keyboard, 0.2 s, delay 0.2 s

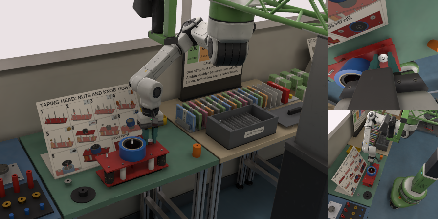R -29 828 1342, 0 100 -1, 92 0 40, 26. Base. Camera 931, 2 46 89, 100 -4 0

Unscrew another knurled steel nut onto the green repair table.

> q25 x26
